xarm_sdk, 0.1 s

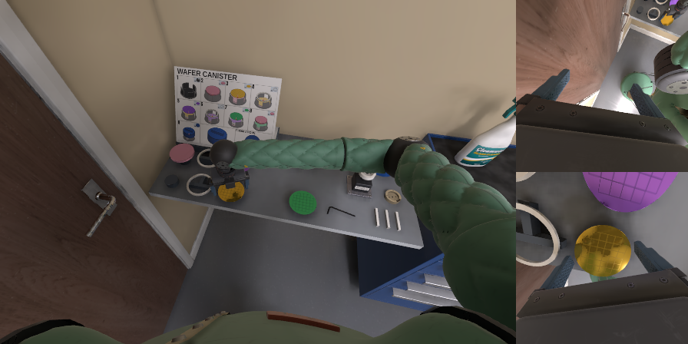R 615 87 884, 8 1 -100, 21 -98 1, 110. L -8 455 1542, 47 19 -86, 0 -98 -22, 110. Base. Head -2 52. Camera 136 -1 1594, 62 -2 -79, -3 -100 0
right.set_servo_cartesian([614.7, 86.7, 883.8, 179.7, -4.4, 12.2])
right.set_gripper_position(850)
left.set_servo_cartesian([-8.4, 455.4, 1542.2, -166.0, -27.0, -6.7])
left.set_gripper_position(850)
base.move(0.0, 0.0, 0.0)
head.move(-1.7, 51.6)

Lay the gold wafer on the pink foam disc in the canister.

right.set_servo_cartesian([614.1, 86.6, 881.1, 179.6, -4.1, 12.2])
left.set_servo_cartesian([-8.8, 455.3, 1542.2, -166.0, -27.0, -6.6])
